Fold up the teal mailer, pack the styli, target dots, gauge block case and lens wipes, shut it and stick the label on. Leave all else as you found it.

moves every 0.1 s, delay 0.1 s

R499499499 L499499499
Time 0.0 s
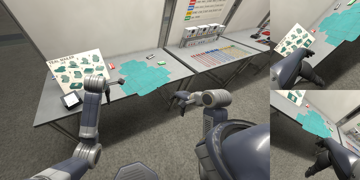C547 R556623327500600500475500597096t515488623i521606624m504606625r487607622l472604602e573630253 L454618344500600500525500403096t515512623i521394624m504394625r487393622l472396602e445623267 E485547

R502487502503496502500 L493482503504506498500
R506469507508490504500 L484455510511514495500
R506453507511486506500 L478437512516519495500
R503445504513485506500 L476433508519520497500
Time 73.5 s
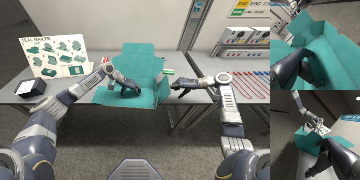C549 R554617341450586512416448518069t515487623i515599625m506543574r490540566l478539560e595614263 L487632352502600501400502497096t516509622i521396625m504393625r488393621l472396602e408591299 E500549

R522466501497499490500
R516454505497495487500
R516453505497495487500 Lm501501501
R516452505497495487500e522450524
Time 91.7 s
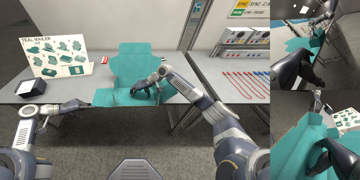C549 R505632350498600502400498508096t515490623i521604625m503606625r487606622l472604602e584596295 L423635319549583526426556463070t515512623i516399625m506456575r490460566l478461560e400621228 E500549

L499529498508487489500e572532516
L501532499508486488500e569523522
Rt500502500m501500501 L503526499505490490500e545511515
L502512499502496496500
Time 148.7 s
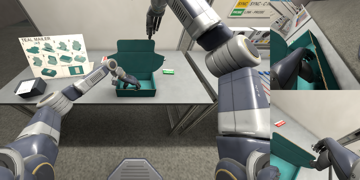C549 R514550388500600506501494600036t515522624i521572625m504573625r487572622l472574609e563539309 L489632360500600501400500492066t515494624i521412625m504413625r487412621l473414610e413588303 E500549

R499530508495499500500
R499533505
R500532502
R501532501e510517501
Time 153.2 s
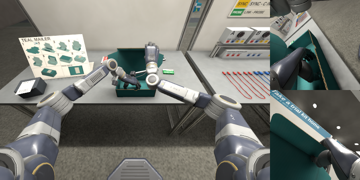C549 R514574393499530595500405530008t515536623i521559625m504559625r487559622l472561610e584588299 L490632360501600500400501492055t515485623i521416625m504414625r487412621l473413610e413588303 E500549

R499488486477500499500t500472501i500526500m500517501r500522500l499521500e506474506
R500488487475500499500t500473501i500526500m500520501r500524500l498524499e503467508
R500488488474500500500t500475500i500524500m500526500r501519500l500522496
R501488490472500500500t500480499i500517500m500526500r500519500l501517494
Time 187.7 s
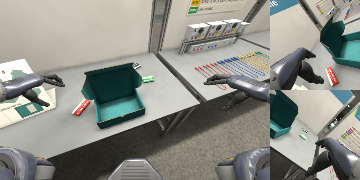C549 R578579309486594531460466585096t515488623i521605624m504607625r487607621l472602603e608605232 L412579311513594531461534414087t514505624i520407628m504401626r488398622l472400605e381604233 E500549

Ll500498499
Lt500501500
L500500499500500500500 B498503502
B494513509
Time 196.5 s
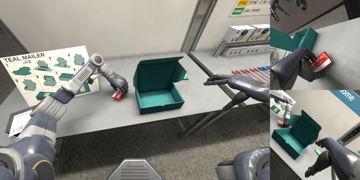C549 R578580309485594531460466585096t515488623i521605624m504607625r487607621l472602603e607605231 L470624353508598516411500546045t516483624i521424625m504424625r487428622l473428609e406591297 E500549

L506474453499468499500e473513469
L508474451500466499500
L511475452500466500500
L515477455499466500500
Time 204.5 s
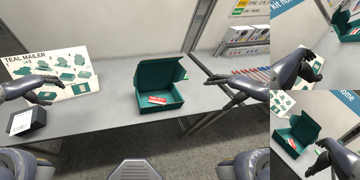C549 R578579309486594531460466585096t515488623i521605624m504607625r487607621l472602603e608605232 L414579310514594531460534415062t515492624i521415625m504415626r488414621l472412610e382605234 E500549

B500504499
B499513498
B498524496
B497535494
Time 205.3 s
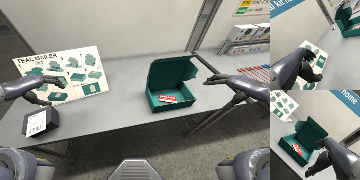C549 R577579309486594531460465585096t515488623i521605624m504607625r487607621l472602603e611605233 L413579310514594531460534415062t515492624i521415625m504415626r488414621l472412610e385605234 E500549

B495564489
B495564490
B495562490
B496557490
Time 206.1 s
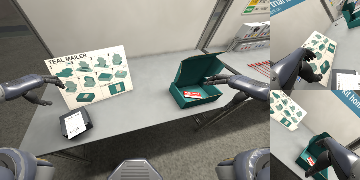C549 R578579309486594531460466585096t515488623i521605624m504607625r487607621l472602603e611605232 L414580310515594531460534415062t515492624i521415625m504415626r488414621l472412610e385605234 E500549

B499511498
B505506506
B515510521
B527519539
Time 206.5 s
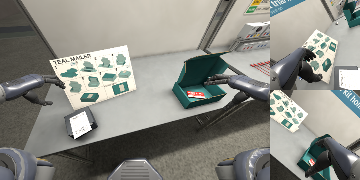C548 R578579309485594532461465585096t515488623i521605624m504607625r487607621l472602603e608605231 L414579311514594531460534415062t515492624i521415625m504415626r488414621l472412610e382605236 E500549

B537528552
B542532558
B541532558
B535528551
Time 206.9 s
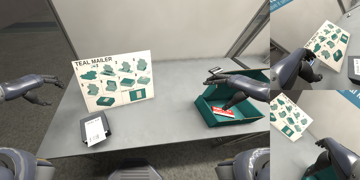C549 R577579309486594531460466585096t515488623i521605624m504607625r487607621l472602603e610605226 L413580310515594530460534415062t515492624i521415625m504415626r488414621l472412610e385605233 E500549

B526520538
B513510520
hold
hold
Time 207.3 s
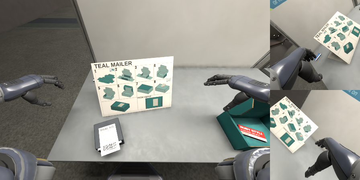C549 R578579308486594531460466585096t515488623i521606624m504607625r487607621l472602603e609605230 L414580309515594531460534415062t515492624i521415625m504415626r488414621l472412610e384605232 E500549

hold
hold
hold
hold
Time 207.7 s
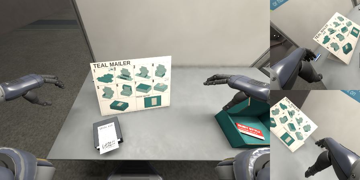C549 R578580309485594531460466585096t515488623i521606624m504607625r487607621l472602603e608605232 L413579310514594531460534415062t515492624i521415625m504415626r488414621l472412610e382605234 E500549

hold
hold
L504492525497496499500t500505500i500495500m500495500r500495500l500496499
L507486553493491498500t500510500i500490500m500490500r500490500l500491497
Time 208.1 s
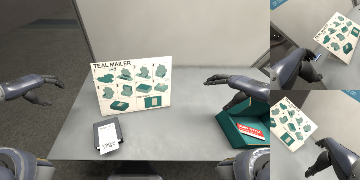C549 R578579309486594531460465585096t515488623i521606624m504607625r487607621l472602603e608605232 L413579312515594530461534414062t515492624i521415625m504415626r488414621l472412609e382605234 E500549

L509485564492490498500e479455552
L508487564493489498500e488457551
L508490563493489498500e497463552
L509494562493489498500e506467553
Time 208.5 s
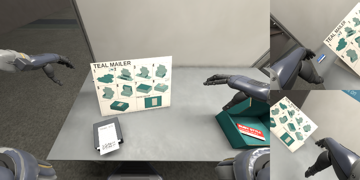C549 R578580309486594531460466585096t515488623i521606624m504607625r487607621l472602603e608605231 L417573338514597520475523406081t515501624i521405625m504405626r488405621l473405607e374587254 E500549

L509497563493489498500e512471550
L508499564493489498500e518471549
L508500564493488498500e523472547
L508502562494489498500e529475546
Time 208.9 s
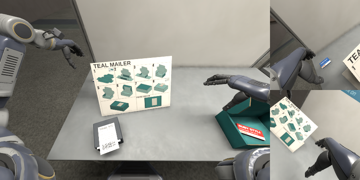C549 R578580309486594531460466585096t515488623i521605624m504607625r487607621l472602603e608605231 L421573366515598510491511401082t515502624i521405625m504405626r488405621l473405607e379573277 E500549

L507513553495491498500e528486536
L505527541496492499500
L503543528498494499500
L502556518499496499500
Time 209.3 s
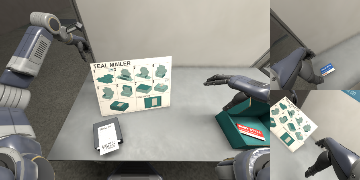C549 R578580309486594531460466585096t515488623i521606624m504607625r487607621l472602603e607605231 L424581387517599503504503400082t515502624i521405625m504405626r488405621l473405607e390567293 E500549

L501563514499497500500e508529501
L501563513499498500500e509527501
L501563509e509529499
L501560504500499500500e507528495
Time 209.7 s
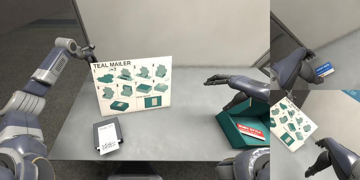C549 R578579309486594531460466585096t515488623i521606624m504607625r487607621l472602603e608605231 L425608394517598502508500400082t515502624i521405625m504405626r488405621l473405607e395578295 E500549

L500543500
L499524499
L499509498
hold
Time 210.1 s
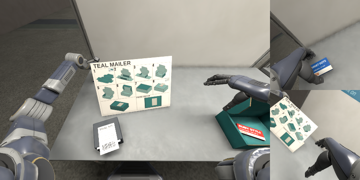C549 R578579309486594531460466585096t515488623i521606624m504607625r487607621l472602603e608605231 L425625395517598502509500400082t515502624i521405625m504405626r488405621l473405607e397587293 E500549

L500499499
hold
L500501499t500497500i500503500m500503500r500502500l500501501
L499508498t500493501m500501500
L499515496t500497500m500502500r500504500l500503501
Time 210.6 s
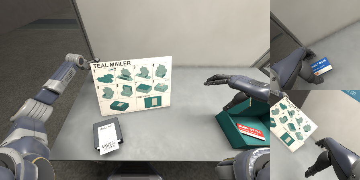C549 R578579309486594531460466585096t515488623i521606624m504607625r487607621l472602603e608605231 L425625394517599502509500400079t515500624i521407625m504406626r488406621l473405607e397588292 E500549

L499516497t500497500i500502500r500504500l500503501
L500513498t500490500i500506500m500503499
L500508499t500498500i500501500m500501500
L500502499t500490500i500506500m500504500
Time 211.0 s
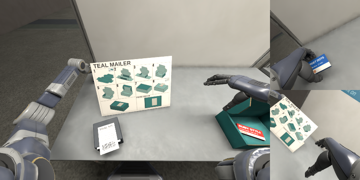C549 R578579309486594531460466585096t515488623i521606624m504607625r487607621l472602603e608605231 L425632394517598502509501400067t515492625i521411625m504409625r488410621l473408608e398591291 E500549

Lt500504500i500499500m500502501l500501501
hold
Lt500498499i500504500m500505500r500505500l500507501
Lt500491500i500512500m500512500r500513500l500512500
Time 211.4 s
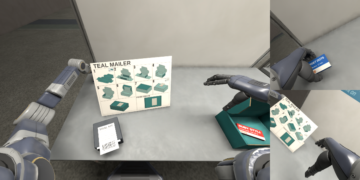C549 R578580309486594531460466585096t515488623i521605624m504607625r487607621l472602603e608605231 L425632394517599503509501400068t515494625i521411625m504410625r488410621l473411609e398591291 E500549

Lt500490500m500512500r500512500
Lt500496500i500505500m500511500r500505500l499505498
Lt500496499i500502499m500497500r499500500l499499499
Lt500486498i500506499m500497500r500501500
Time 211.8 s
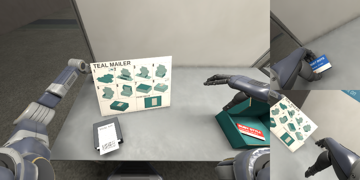C549 R578580309486594531460466585096t515488623i521606624m504607625r487607621l472602603e608605231 L425632394517599502509501400053t515488625i521420625m504420625r488420621l473422609e398591291 E500549

Lt501477496i500510499m500499500r500502500
Lt501477496i500511499m500502500
Lt501476496i500515498m500505500r500503500l500502500
Li499516498m500506500l500503500
hold
Lr500504499
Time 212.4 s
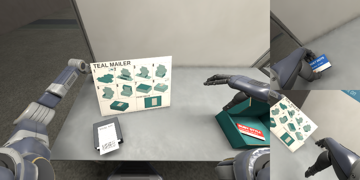C549 R578580309486594531460466585096t515488623i521606624m504607625r487607621l472602603e608605231 L425632394517599502509501400050t516485624i521420625m504419625r487419622l472423609e398591291 E500549

hold
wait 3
L495479496
L491458491e488482499
L486453480502503500500e479485488
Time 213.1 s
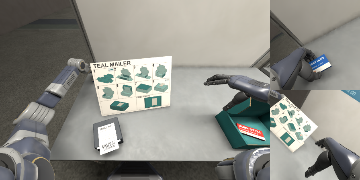C549 R578580309486594531460466585096t515488623i521606624m504607625r487607621l472602603e608605231 L424629393517599502509500400050t516485624i520420625m504419625r487420621l472424609e397590291 E500549

L483461468504506501500
L480465461505506501500
L480467459504506501500t499477495i500515498r501503500
L484470457504507501500
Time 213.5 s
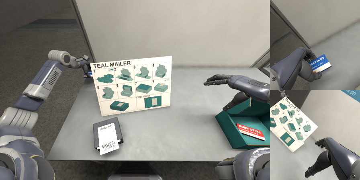C549 R578579309485594531460466585096t515488623i521605624m504607625r487607621l472602603e608605231 L417611382516599506503506400050t516485624i520420625m504419625r487420621l472424609e387588281 E500549

R500500500 L490473454505508501500e481504463
L495476450506509502500
L499478448506509502500
L501479447506509501500
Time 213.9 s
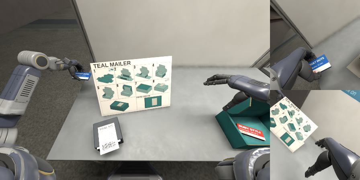C549 R578579309486594531460466585096t515488623i521605624m504607625r487607621l472602603e608605231 L412599362514598513491514401050t514485624i521420625m504419625r488419621l472424609e379590265 E500549

L502480447506509501500e495510461
L502481446506509502500e497509460
L502481446506510502500e500509462
L502481447506510502500e503509464
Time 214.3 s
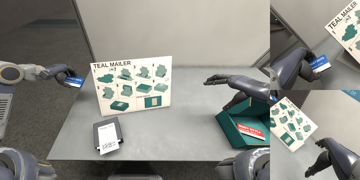C549 R578579309486594531460466585096t515488623i521606624m504607625r487607621l472602603e608605232 L412590340513597521478524405050t514485624i521420625m504419625r488419621l472424609e376595248 E500549

L502480447506509502500t502477496m500505499e506510465
L502480447506509501500e511515473
L502482450506509501500e514521487
L501489469503506501500e509515498
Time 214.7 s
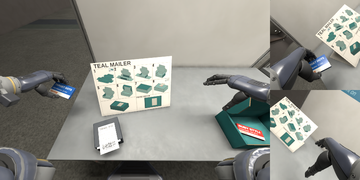C549 R578580309486594531460466585096t515488623i521606624m504607625r487607621l472602603e608605232 L413582317514595529465532412050t515485624i521420625m504419625r488419621l472424609e380601233 E500549

L501496489
hold
L500500500
hold
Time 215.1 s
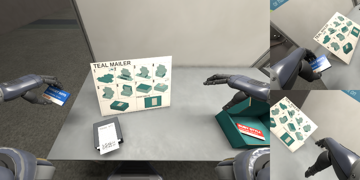C549 R578579309486594531460466585096t515488623i521606624m504607625r487607621l472602603e608605232 L413579310514594531460534415050t515485624i521420625m504419625r488419621l472424609e382604233 E500549

B496494493
B488484482
B480474470
B473465460
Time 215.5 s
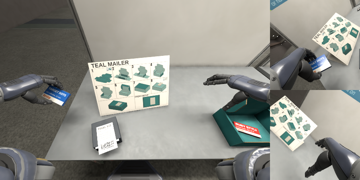C549 R578579309486594531460466585096t515488623i521606624m504607625r487607621l472602603e610605230 L414580309515594530460534415050t515485624i521420625m504419625r488419621l472424609e384604231 E500549

B468458451
B464454446
B462453444
B463454445
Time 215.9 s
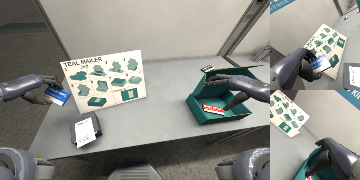C549 R578580309485594531461466585096t515488623i521606624m504607625r487607621l472602603e607605231 L413579309514594531460534415050t515485624i521420625m504419625r488419621l472424609e382604232 E500549

L498500498501500500500 B466457448
L498500499 B471463455
B477471465
B485480477
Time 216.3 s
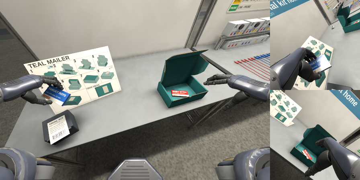C548 R578580309485594531461465585096t515488623i521605624m504607625r487607621l472602603e607605233 L413579310514594531460534415050t515485624i521420625m504419625r488419621l472424609e381605233 E500549

B494490490
B501493503
B506486515
B510473527
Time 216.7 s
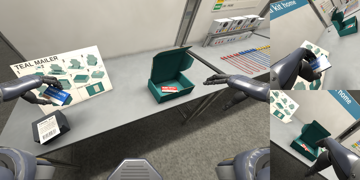C548 R577579309485594532460465585096t515488623i521605624m504607625r487607621l472602603e608605233 L413579310514594532460535415050t515485624i521420625m504419625r488419621l472424609e382605233 E500549

B514460537
B517451545
B519445551
B520443554
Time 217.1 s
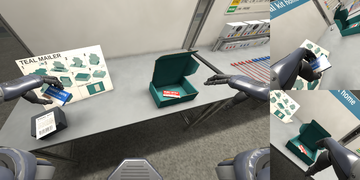C548 R579579309486594531460465585096t515488623i521605624m504607625r487607621l472602603e608605232 L414579310514594532460535415050t515485624i521420625m504419625r488419621l472424609e383604233 E500549

L497501501 B521444554
B520447551
B518453546
B514461537
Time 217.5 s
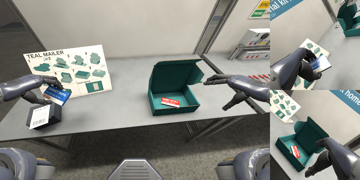C549 R578580309485594531460466585096t515488623i521606624m504607625r487607621l472602603e607605232 L413579310514594531460534415050t515485624i521420625m504419625r488419621l472424609e382604233 E500549

B510472527
B505484515
hold
hold
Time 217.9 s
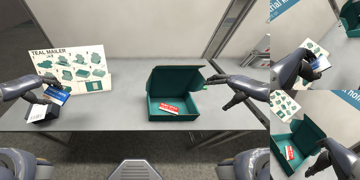C549 R577580309485594531460466585096t515488623i521606624m504607625r487607621l472602603e606605231 L412579310514594531460534415050t515485624i521420625m504419625r488419621l472424609e381605232 E500549

hold
hold
hold
hold
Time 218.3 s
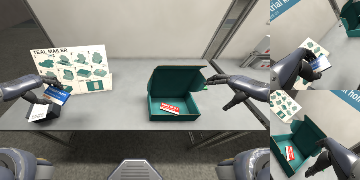C549 R578579309486594531460466585096t515488623i521606624m504607625r487607621l472602603e608605232 L413579310514594531460535415050t515485624i521420625m504419625r488419621l472424609e383604233 E500549

hold
hold
L524503500498499500500
L549506501496498499500
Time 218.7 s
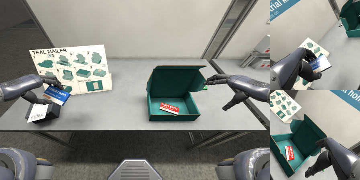C549 R578579309486594531460466585096t515488623i521606624m504607625r487607621l472602603e608605232 L413579310514594531460534415050t515485624i521420625m504419625r488419621l472424609e382604233 E500549

L558507502495497499500e489486522
L558507502495497499500
L557507501496497499500
L556507501496497499500
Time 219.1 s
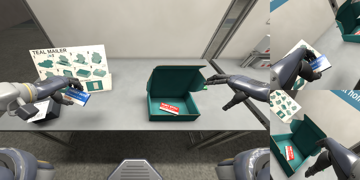C549 R578580309486594531460466585096t515488623i521606624m504607625r487607621l472602603e608605232 L436582311514596525464528411050t515485624i521420625m504419625r488419621l472424609e378598243 E500549

L557507501496497499500
L557507501495497499500e511459575
L557507501495497498500e527460576
L557507501496497498500e539464572
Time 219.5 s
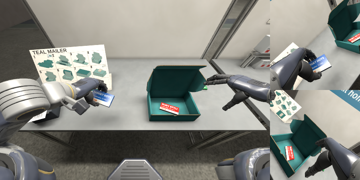C549 R578579309486594531460466585096t515488623i521606624m504607625r487607621l472602603e608605232 L461586312514597519468522408050t515485624i521420625m504419625r488419621l472424609e378582272 E500549

L557507501496497499500
L557507501495497499500
L557507501495497498500
L557507501496498498500e561489534
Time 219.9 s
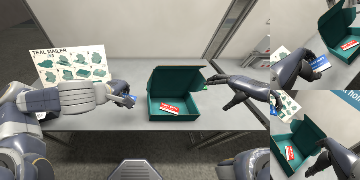C549 R578580309486594531460466585096t515488623i521606624m504607625r487607621l472602603e608605232 L486589312514598512472516405050t515485624i521420625m504419625r488419621l472424609e400569301 E500549

L556507501496498499500e561490525
L556507501495497499500e561493518
L556507501495497499500e558496512
L555507501496498499500e556501506
